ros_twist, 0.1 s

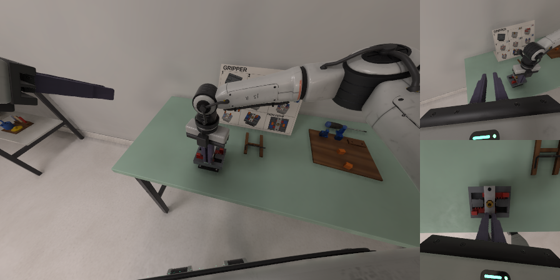R 459 -37 81, 0 0 -100, -50 -87 0, 8. L 455 191 377, 69 -43 -58, -53 -85 0, 19. Base. Head -7 48. Camera 149 -9 531, 67 -8 -74, -11 -99 0

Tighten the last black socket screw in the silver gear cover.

right_twist: {linear: {x: -0.005, y: 0.000, z: 0.000}, angular: {x: 0.01, y: -0.01, z: -1.95}}
right_gripper: {position: 0.000}
left_twist: {linear: {x: 0.000, y: 0.000, z: 0.000}, angular: {x: 0.00, y: 0.00, z: 0.00}}
left_gripper: {position: 0.019}
cmd_vel: {linear: {x: 0.000, y: 0.000}, angular: {z: 0.00}}
head: {pan: 0.00, tilt: 0.00}
